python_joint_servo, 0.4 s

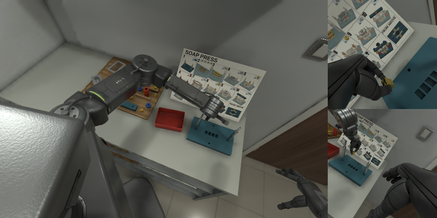R joints 61 54 -47 98 95 -69 -4, 541 -190 251, -10 26 -96, 72 69 11, 81, tips 13 -10 103, 18 89 104, 3 90 105, -11 90 102, -24 88 86. L joints 82 35 -97 92 51 -81 93, 585 166 101, -11 -2 -99, -86 -49 10, 5, tips 14 -29 104, 13 -54 105, 5 -38 53, -9 -36 47, -18 -35 43. Torso joints 790. Base. Camera 187 -57 753, 29 47 -83, 88 -47 4
right.servo_j([1.073, 0.945, -0.823, 1.713, 1.652, -1.199, -0.078])
right.gripper.move(0.081)
right.move_thumb(0.013, -0.010, 0.103)
right.move_index(0.018, 0.089, 0.104)
right.move_middle(0.003, 0.090, 0.105)
right.move_ring(-0.011, 0.090, 0.102)
right.move_little(-0.024, 0.088, 0.086)
left.servo_j([1.431, 0.603, -1.692, 1.603, 0.893, -1.412, 1.627])
left.gripper.move(0.005)
left.move_thumb(0.014, -0.029, 0.104)
left.move_index(0.013, -0.054, 0.105)
left.move_middle(0.005, -0.038, 0.053)
left.move_ring(-0.009, -0.036, 0.047)
left.move_little(-0.018, -0.035, 0.043)
torso.move(0.790)
base.move(0.000, 0.000, 0.000)

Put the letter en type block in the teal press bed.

right.servo_j([1.073, 0.942, -0.828, 1.711, 1.648, -1.190, -0.076])
left.servo_j([1.506, 0.373, -1.941, 1.460, 1.009, -1.326, 1.906])
left.gripper.move(0.000)
left.move_thumb(0.015, -0.043, 0.099)
left.move_index(0.015, -0.040, 0.100)
left.move_little(-0.018, -0.034, 0.043)
torso.move(0.789)
